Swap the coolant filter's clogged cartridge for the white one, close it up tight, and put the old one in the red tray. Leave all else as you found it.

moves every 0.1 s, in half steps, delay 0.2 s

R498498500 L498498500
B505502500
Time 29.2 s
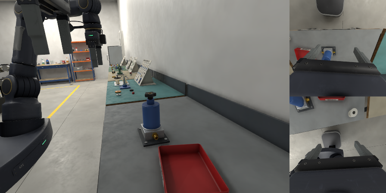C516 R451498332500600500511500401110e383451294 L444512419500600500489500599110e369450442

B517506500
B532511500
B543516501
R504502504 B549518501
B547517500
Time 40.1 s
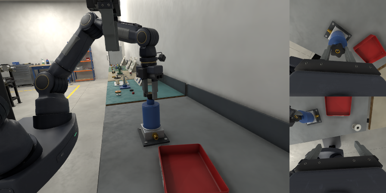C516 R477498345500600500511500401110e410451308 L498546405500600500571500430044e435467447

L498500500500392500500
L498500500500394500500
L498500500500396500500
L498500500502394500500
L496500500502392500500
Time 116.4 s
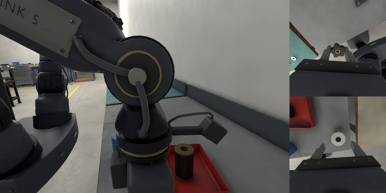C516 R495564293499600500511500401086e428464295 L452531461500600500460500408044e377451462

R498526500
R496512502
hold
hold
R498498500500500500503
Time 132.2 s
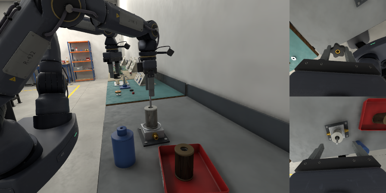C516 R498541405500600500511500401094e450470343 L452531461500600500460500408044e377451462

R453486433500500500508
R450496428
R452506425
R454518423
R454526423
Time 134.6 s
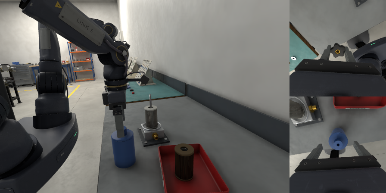C516 R473559365500600500512500401104e430457315 L452531461500600500460500408044e377451462

R496536496e524514502
R498540498500500500490
R498536498
R498530498500500500488
R498522498
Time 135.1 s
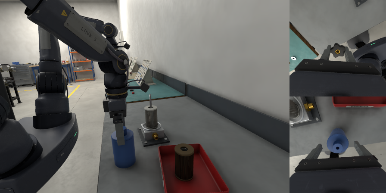C516 R473566365500600500512500401105e435459315 L452531461500600500460500408044e377451462

R498516498
R498508498
hold
hold
R498498500500500500460
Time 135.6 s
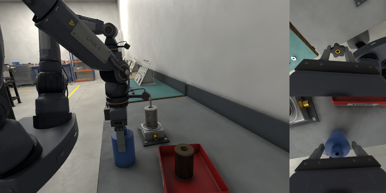C516 R472571365500600500512500401093e438461317 L452531461500600500460500408044e377451462

R498498500500500500460
R498498500500500500460
hold
R500500498500500500460
R500500498500500500460
R500500498500500500490
R498500498500500500490
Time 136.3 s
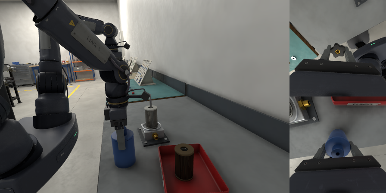C516 R472571365499600500512500401073e438461317 L452531461500600500460500408044e377451462

R498500498500500500490
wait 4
R500492498
R500484498
R498472500
R496464500
R496460500
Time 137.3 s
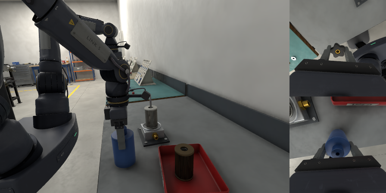C516 R473570364499600500512500401073e437461316 L452531461500600500460500408044e377451462

R500462500
R500456504
R502446506
R505430508
R509418509
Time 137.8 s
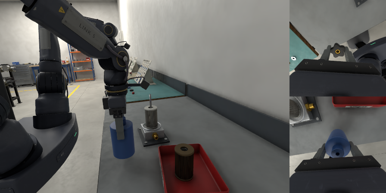C516 R473561365499600500512500401073e432458315 L452531461500600500460500408044e377451462

R509418513
R512418519
R516420527
R521416533
R525416538
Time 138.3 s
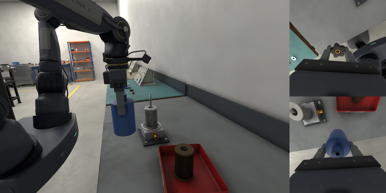C516 R475539369499600500512500401073e426455314 L452531461500600500460500408044e377451462

R527420544
R530434552
R533446560
R535468560
R537484559
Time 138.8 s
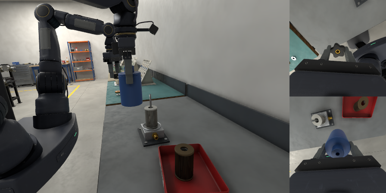C516 R483520380499600500512500401073e433457323 L452531461500600500460500408044e377451462

R539496561
R537500563e547534559
R535498558
R530494550
R521492538
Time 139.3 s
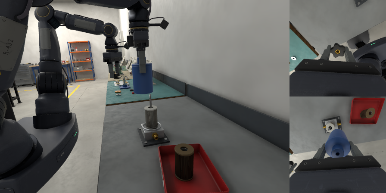C516 R492517395499600499512500401073e442462335 L452531461500600500460500408044e377451462

R514494527
R507496513
hold
hold
hold
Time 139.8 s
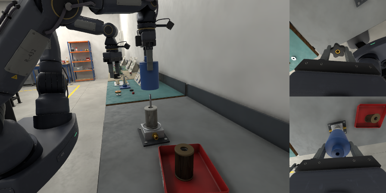C516 R498517405499600500512500401073e448468346 L452531461500600500460500408044e377451463

hold
hold
R496496496
hold
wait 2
R498504496
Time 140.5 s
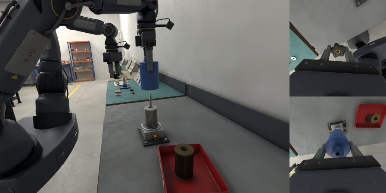C516 R498517405499600500512500401073e447468345 L452531461500600500460500408044e377451462

R496514496
R496524496
R498532498
R498538496
R496540496
R494542498
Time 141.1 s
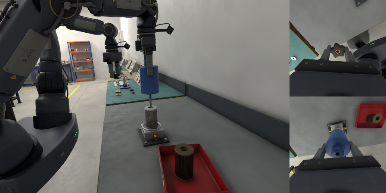C516 R498522405499600500512500401073e448468344 L452531461500600500460500408044e377451462

R494544500
R494548498
R496546498
R498540498
R498536498
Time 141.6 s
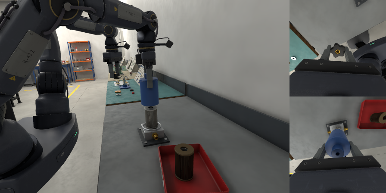C516 R497534405499600500512500401073e449469343 L452531461500600500460500408044e377451462

R500528496
R500522496
R500514498
R498508498
R498502498
